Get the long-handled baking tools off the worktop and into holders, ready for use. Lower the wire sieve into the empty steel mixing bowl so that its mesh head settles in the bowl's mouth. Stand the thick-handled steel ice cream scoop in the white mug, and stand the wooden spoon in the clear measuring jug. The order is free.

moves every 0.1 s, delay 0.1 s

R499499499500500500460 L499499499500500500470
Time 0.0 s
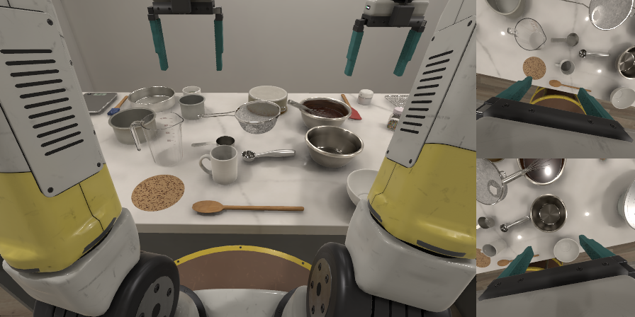C537 R584550400500600500600500498110e562491314 L475543387500600500600500498110e453485303

R498501499500502500500 L498500500500499500500
R495505500499505500500 L495501502500497500500
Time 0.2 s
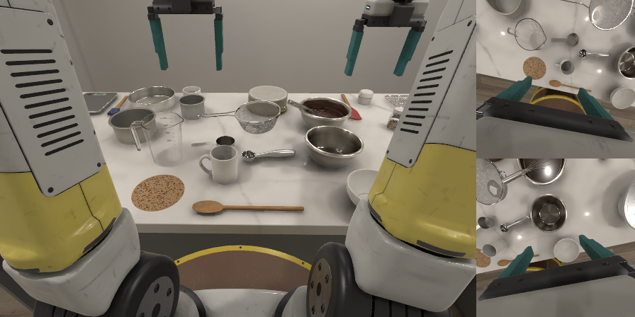C537 R584550400500600500600500498110e562491314 L475543388500600500600500499110e453485303

R490511502498510500500 L489503506499493500500
R485519505497516500500 L482505511498490500500
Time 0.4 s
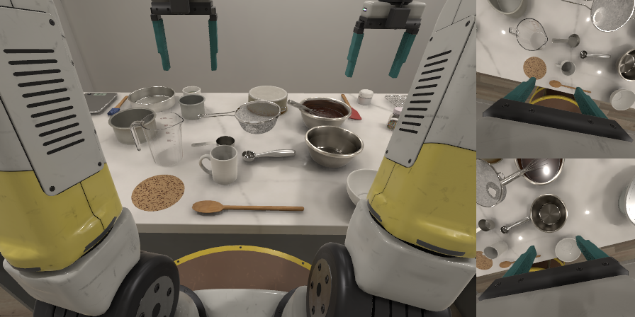C537 R582552400500600499600500493085e562491315 L474543389500600500600500502083e453485303

R481524507496520501500 L477506515498487499500
R479526508496523501500 L474508517497484499500
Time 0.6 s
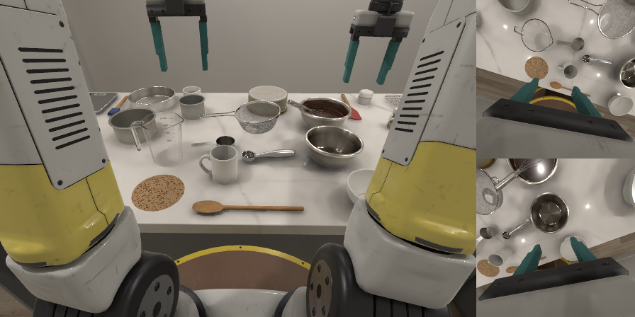C537 R579557402499600496598500479071e561492317 L470545392500600498599500511080e453486306

R478527509496525502500 L472508518497483500500
R477528510496525503500 L472508519498484500500
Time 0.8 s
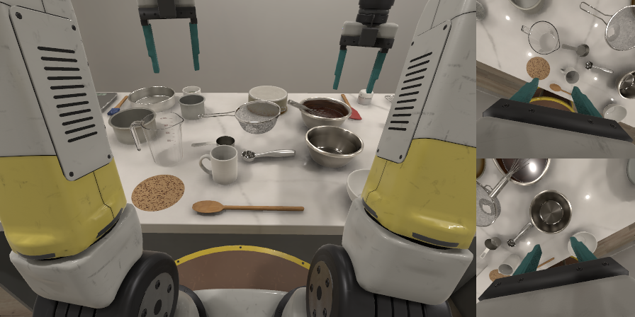C537 R574563404497600493592500461071e560493321 L464547396501600495597500524080e453487310

R477528509496525503500 L473508519498484499500
R476528508496525503500 L472509518497483499500
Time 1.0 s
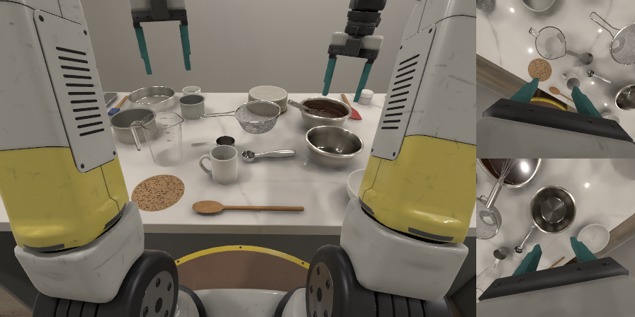C537 R569570406494599490583500444071e559495325 L458548400502600494594500535080e453489315

R476528509497525503500 L473509518498483499500
R476529510497525504500 L474508518498484499500
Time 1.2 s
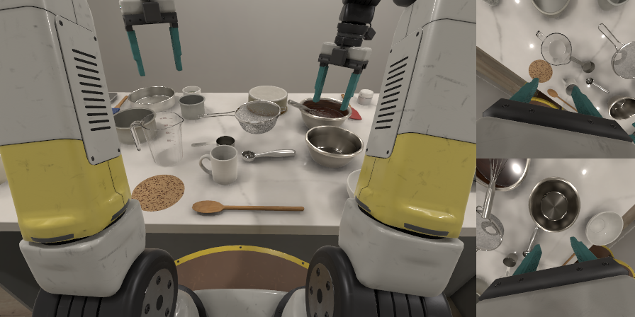C537 R564576408489599489571500429071e558496328 L451551405504600491588500548080e452491321

R476530510497525505500 L476507517498485498500
R475532511498524505500 L478507516498486498500
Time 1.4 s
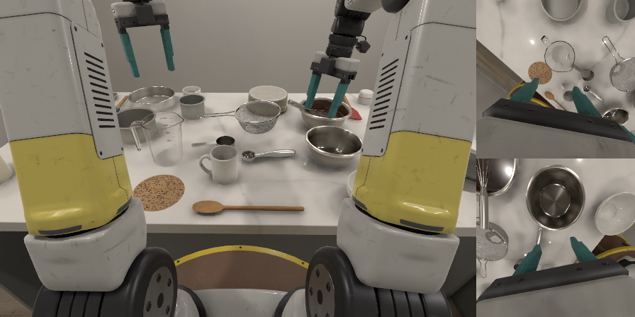C537 R558583411484598489555500417071e557498331 L446552409507599490581500558080e451494327

R474535511499523504500 L483506512499489499500
R474539512499521504500 L489503507500493500500
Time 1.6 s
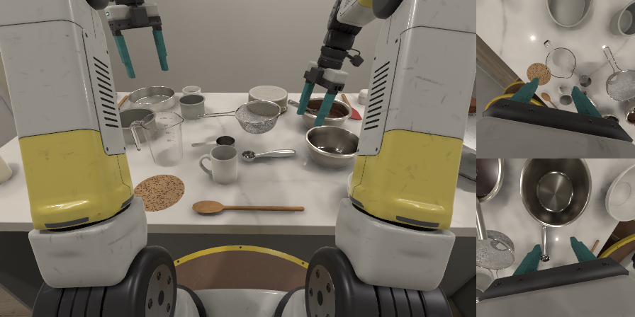C537 R553591414479597491539500408071e556500334 L441554413509599490575500566080e449497332

R476540511500516503500 L495501502500497500500
R481538508500511502500 L498500500500499500500
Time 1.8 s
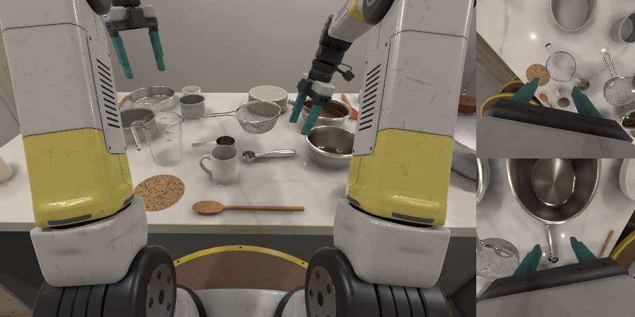C537 R547600417475597493525499403070e555502338 L439555414510599490572500569080e449499334

R487529505500506501500
R492519503501503501500
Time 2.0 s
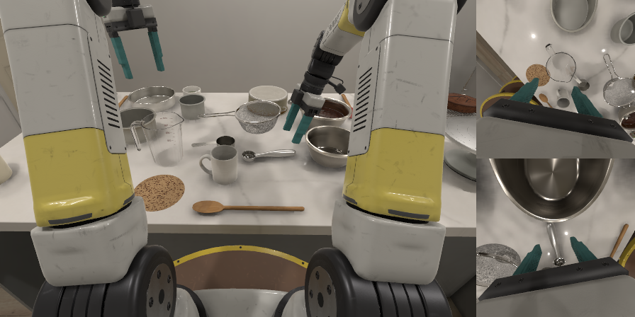C537 R543608418474596494518499402070e554504341 L439555414510599490572500570080e448499335

R496509502501502501500
hold
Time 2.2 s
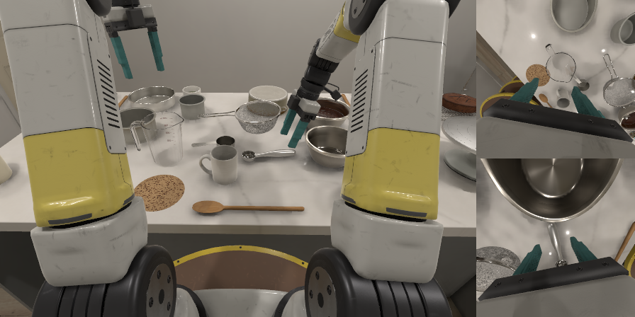C537 R542611419473596495516500401070e554506343 L439555414510599490572500570080e448499334

hold
R500499499
hold
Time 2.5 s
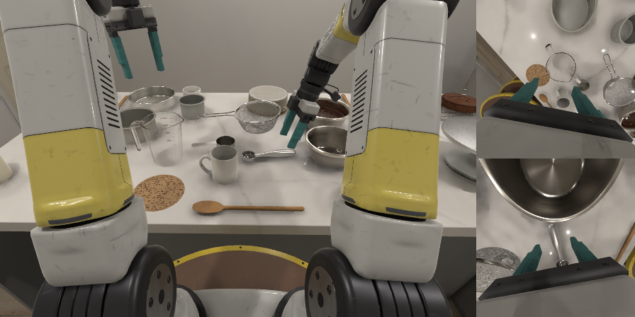C537 R541612419473596496515500401070e554506343 L439555414510599490572500569080e448499335

hold
R500499498 L501499498
hold
L500499498
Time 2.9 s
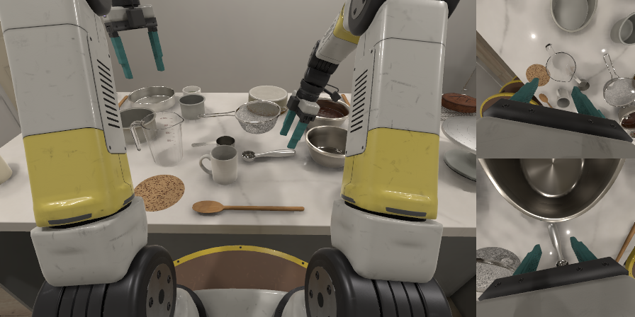C537 R541612419473596496515500401070e554506343 L439555414510599490572500569080e448499334

hold
hold
R499506498
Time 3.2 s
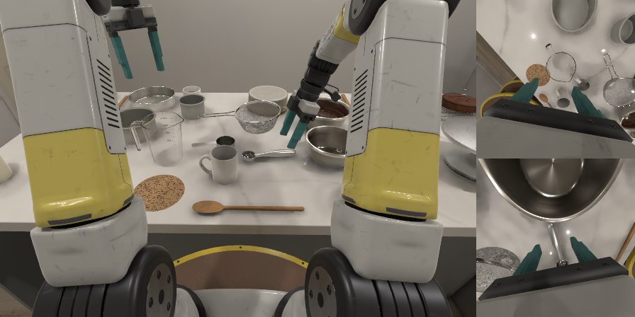C537 R541612419473596496515500401070e554506343 L439555414510599490572500569080e448499334

R497514498
R496523499500499500500
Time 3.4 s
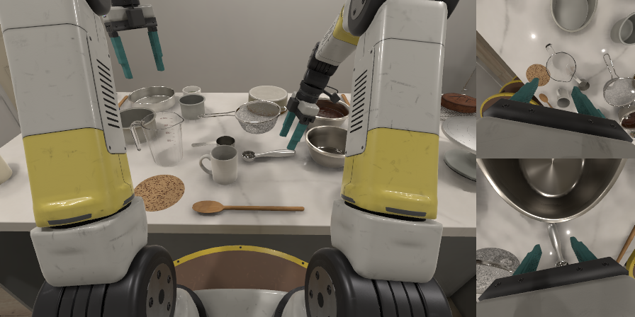C537 R541614419473596495515500401070e554506344 L439555414510599490572500569080e448499334

R496529500
R497526499500499500500
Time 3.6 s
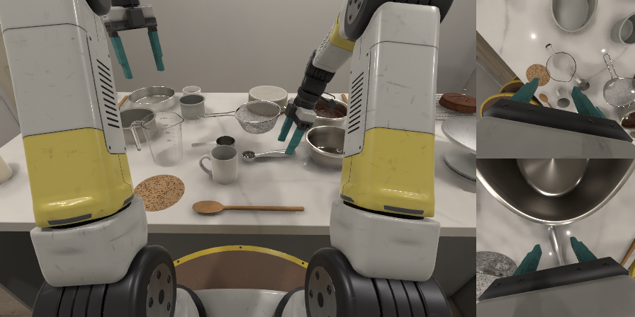C537 R540620419473596495516500401070e553508346 L439555414510599490572500569080e448499334

R498517499
R499507499
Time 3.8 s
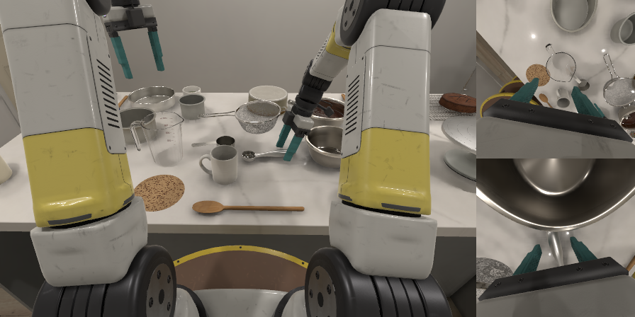C537 R539625419473596495517499401070e553510348 L439555414510599490572500569080e448499334

hold
hold
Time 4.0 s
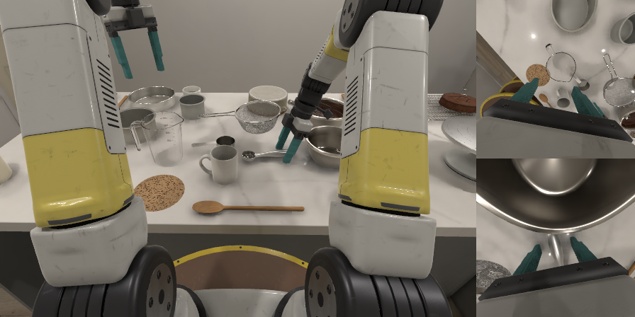C537 R539626419473596495517500401070e553511349 L439555414510599490572500569080e448499334

R500499499501500500460
R500499499500500500460
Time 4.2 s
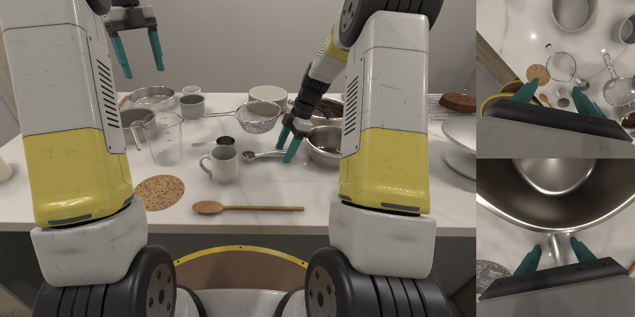C537 R539626419473596495517500401070e553511349 L439555414510599490572500569080e448499334

R500499499500500500460
hold
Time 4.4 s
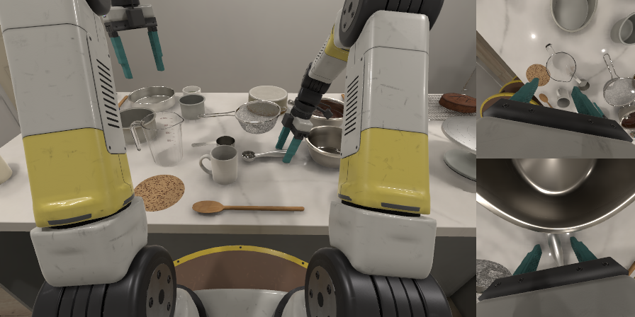C537 R539626419473596495517500401070e553511349 L439555414510599490572500569080e448499334

hold
R501500499500500500460
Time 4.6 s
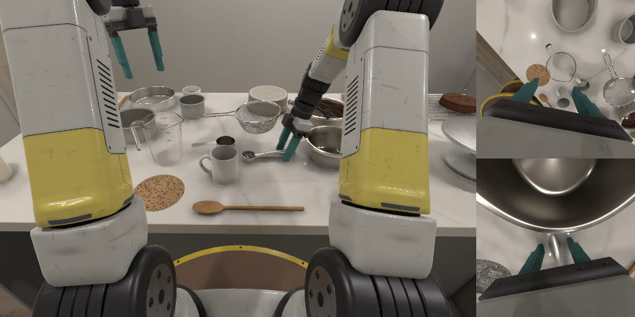C537 R539626419473596495517500401045e553511349 L439555414510599490572500569080e448499334

R501500499500500500466
hold
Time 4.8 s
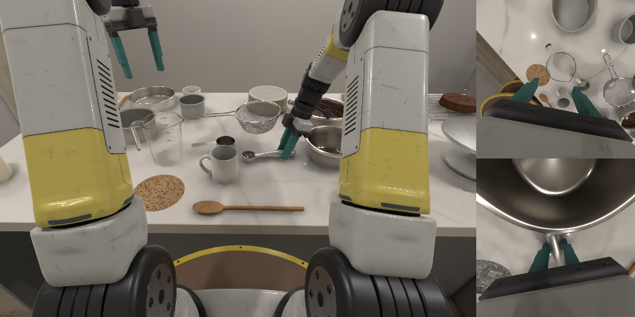C537 R539626419473596495517500401030e553511349 L439555414510599490572500569080e448499334

hold
hold
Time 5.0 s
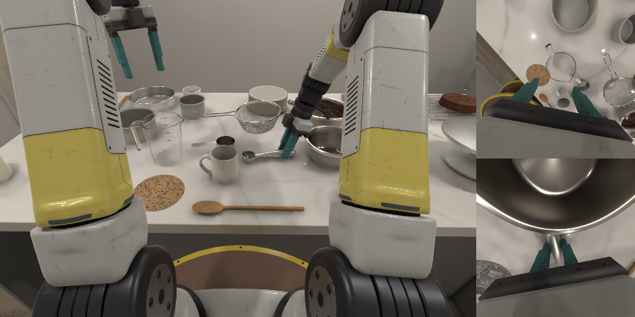C537 R539626419473596495517500401027e553511349 L439555414510599490572500569080e448499334

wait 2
R500492499500499499500
R500484500501498498500
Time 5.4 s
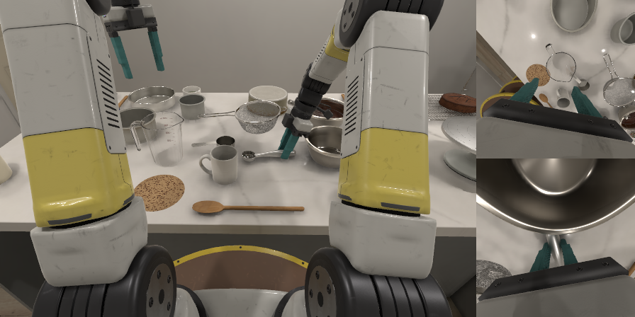C537 R539626419473596495517500401027e553511349 L439555414510599490572500569080e448499334

R499471503501496495500
R497461505502492492500
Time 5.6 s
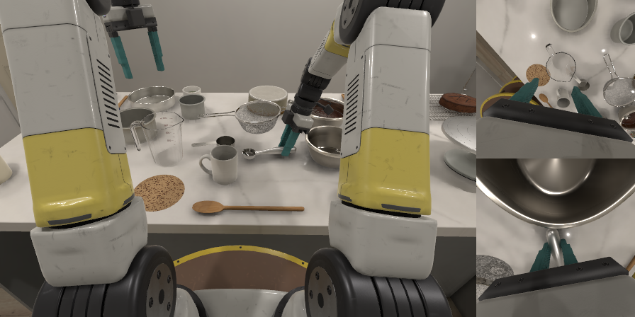C537 R539622419475597495519500402027e553510347 L439555414510599490572500569080e448499334

R494457507503488488500
R492458508504487485500
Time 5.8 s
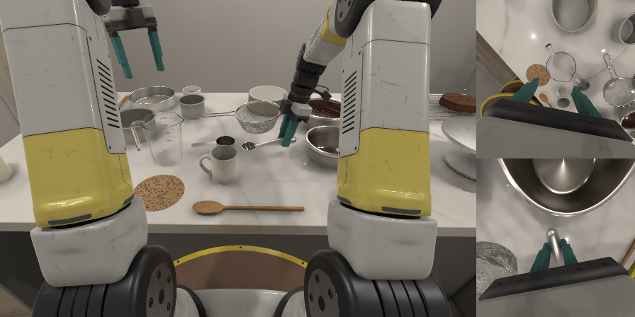C537 R539612421483598496526500404027e549507345 L439555414510599490572500569080e448499334

R490462508506486484500
R488464507507484484500
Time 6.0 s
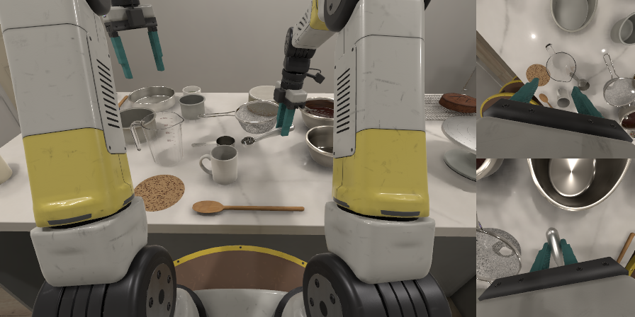C537 R537603423495600498536500407027e544504342 L439555414510599490572500569080e448499334

R486467506508484485500
R485468505509485485500
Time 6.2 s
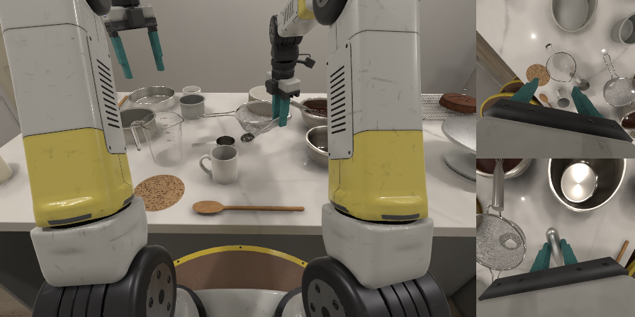C537 R534596425507600504548500412027e539502339 L439555414510599490572500569080e448499334

R483469503510485486500
R481469502510484486500
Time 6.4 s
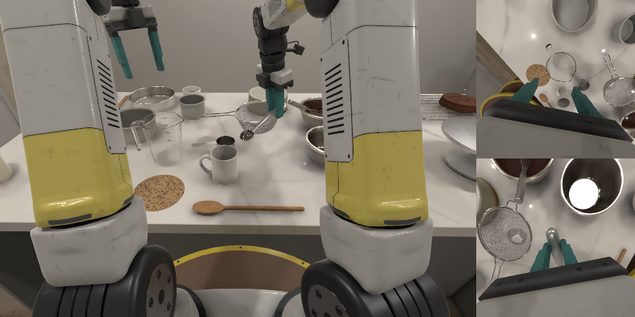C537 R530589426517598513558500418027e535499335 L439555414510599490572500569080e448499334

R481470499511484487500
R479472496512485488500
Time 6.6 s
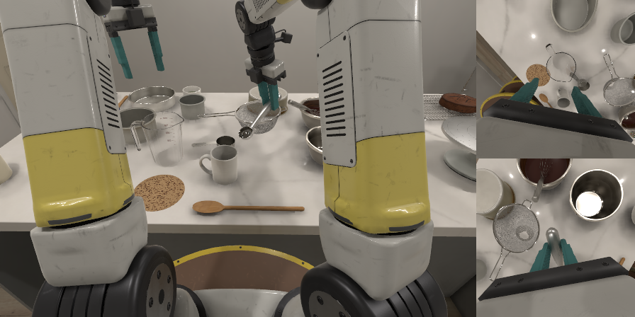C537 R526582427525594523568500426027e532496330 L439555414510599490572500569080e448499334

R478474492513485489500
R476476489513485489500
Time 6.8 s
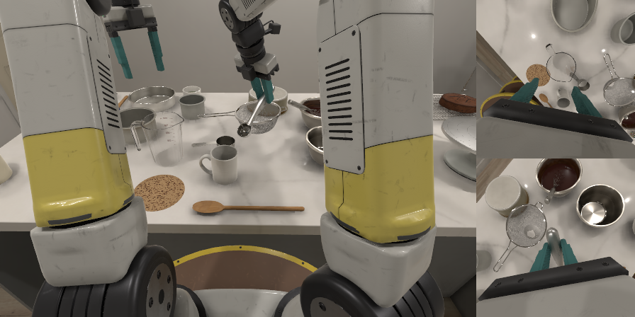C537 R521576426530589535576500435027e530493323 L439555414510599490572500569080e448499334

R476479485514484490500
R475483481515484491500
